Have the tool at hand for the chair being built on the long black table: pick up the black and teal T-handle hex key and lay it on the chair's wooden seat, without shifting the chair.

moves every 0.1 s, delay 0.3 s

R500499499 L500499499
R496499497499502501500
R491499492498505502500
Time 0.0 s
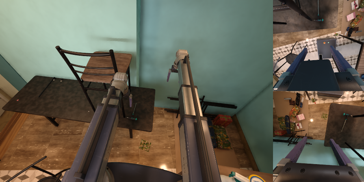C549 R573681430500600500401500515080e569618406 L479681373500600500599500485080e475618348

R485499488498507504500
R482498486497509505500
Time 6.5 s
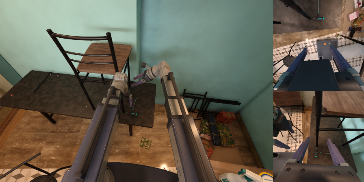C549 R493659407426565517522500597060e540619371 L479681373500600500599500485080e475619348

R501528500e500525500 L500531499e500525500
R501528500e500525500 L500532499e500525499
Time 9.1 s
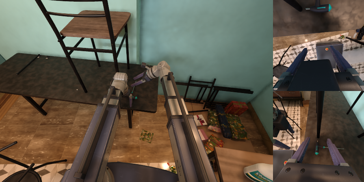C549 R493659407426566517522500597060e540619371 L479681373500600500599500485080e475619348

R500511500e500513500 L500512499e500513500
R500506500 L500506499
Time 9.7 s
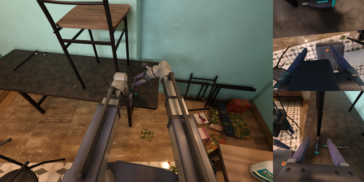C549 R493658407425564517522500597060e541618371 L479681373500600500599500485080e475618348

R500500500 L500500500
R500504500e500505500 L500505500e500505500
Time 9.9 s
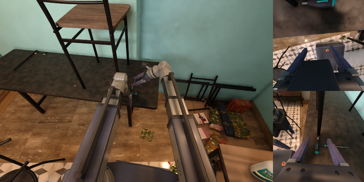C549 R493658407425564517522500597060e541618371 L478681373500600500599500485080e475618348

R500512500e500513500 L500512500e500513500
R500520500e499520500 L501520500e500520500
R500527500e498524500 L501527500e500524500
R500532500e497526500 L500532500e500526500
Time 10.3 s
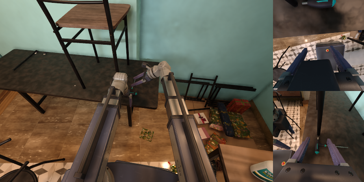C549 R493658407425564517522500597060e541619371 L478681373500600500599500485080e475619348

R500531499e497525500 L500532500e500525500
R500528499e499526499 L500531500e500526500
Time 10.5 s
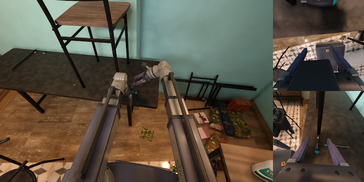C549 R493658407425564517522500597060e540618371 L478681373500600500599500485080e475618348

R500527500e500525499 L500531500e500525500
R501527500e500525500 L500530499e500525500
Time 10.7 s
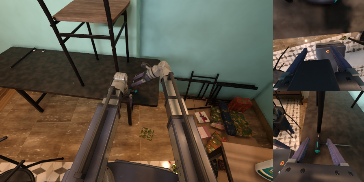C549 R493659407426566517522500597060e540619371 L479681373500600500599500485080e475619348

R501528500e500525500 L500531499e500525500
R500528499e500525499 L500531500e500525500
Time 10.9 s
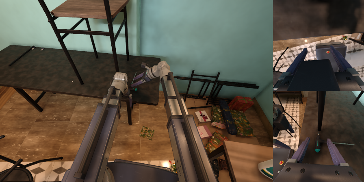C549 R493659407426566517522500597060e540619371 L479681373500600500599500485080e475619348

R500527500e500525500 L500530500e500525500
R500523500e501525499 L500527500e500525500
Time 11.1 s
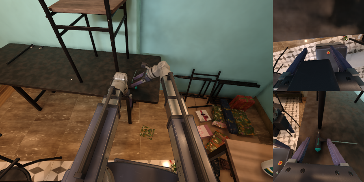C549 R493659407426566517522500597060e540618371 L479681373500600500599500485080e475618348

R500516500e503520499 L500520500e500520500
hold
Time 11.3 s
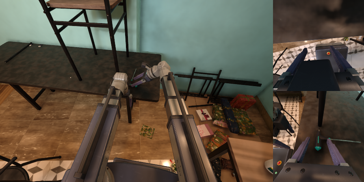C549 R493659407426566517522500597060e540618371 L479681373500600500599500485080e475618348

hold
L500498499
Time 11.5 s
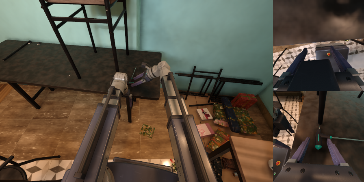C549 R493659407426565517522500597060e540618371 L479681373500600500599500485080e475618348

hold
hold
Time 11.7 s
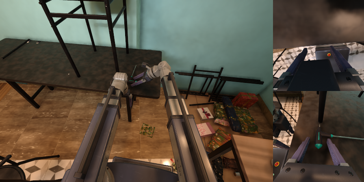C549 R493658407425564517522500597060e540618371 L479681373500600500599500485080e475618348

R500500500500500500488
R500501500500500499500
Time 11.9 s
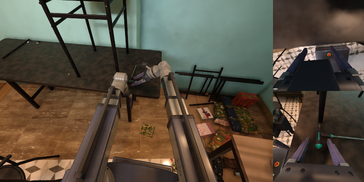C549 R493658407425564517522500597060e540618371 L478681373500600500599500485080e475618348

R499502500500500498460
R499502500500500499460
R499500500500500499460
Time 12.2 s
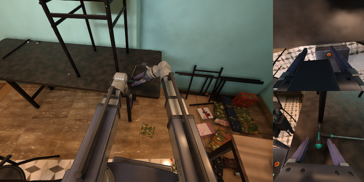C549 R493658407425564517522500597060e540618371 L478681373500600500599500485080e475618348

R500499500500500500460
R500499500500500500462
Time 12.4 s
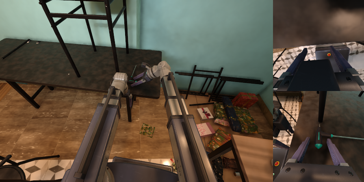C549 R492659407426565517522500597051e540618371 L478681373500600500599500485080e475618348

hold
hold
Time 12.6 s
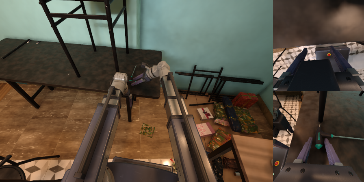C549 R492659407426565517522500597033e540618371 L479681373500600500599500485080e475618348

hold
hold
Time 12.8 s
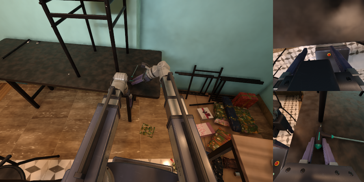C549 R492659407426565517522500597025e540618371 L479681373500600500599500485080e475618348

hold
R501498500 L500498500
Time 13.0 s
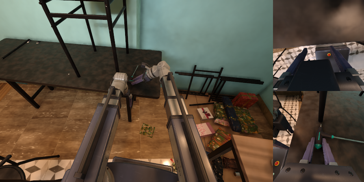C549 R492659407426565517522500597025e540618371 L479681373500600500599500485080e475618348

R501493500e500494499 L500493500e500494500
R500485500e500486499 L500485500e500486500
R500477499e500479499 L500477500e500479500
R500471499e501475499 L500471500e500475500
R500466499e503474498 L500466500e500474500
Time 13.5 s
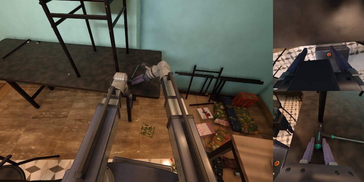C549 R492659407426565517522500597025e540617371 L478681373500600500599500485080e475617348

R500467500e502474499 L500467499e500474500
R500469500e501475499 L501467499e500475499
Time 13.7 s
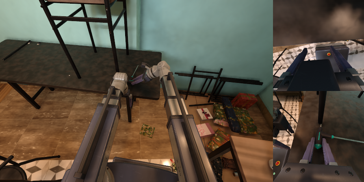C549 R492659407426566517522500597025e540617371 L478681373500600500599500485080e475617348

R500470500e501475499 L501467499e500475500
R500470500e501475499 L500467500e500475500
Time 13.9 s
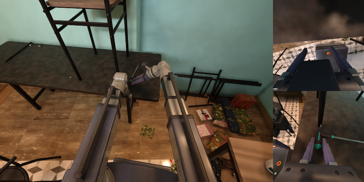C549 R492658407425564517522500597025e540617371 L478681373500600500599500485080e475617348

R500470499e500475499 L500467500e500475500
R500470499e500475499 L500467500e500475500
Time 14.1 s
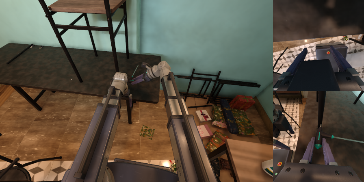C549 R492658407425564517522500597025e540617371 L479681373500600500599500485080e475617348

R500470499e500474499 L500467500e500474500
R500471500e500474500 L500468500e500474500
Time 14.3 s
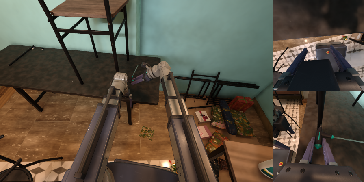C549 R492658407425564517522500597025e540617371 L479681373500600500599500485080e475617348

R500476500e498475500 L500472500e500475500
R500483500e498480500 L500479499e500480500
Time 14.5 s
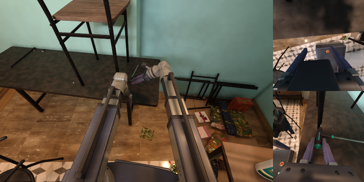C549 R492658407425564517522500597025e540617371 L479681373500600500599500485080e475617348

R500491500
hold
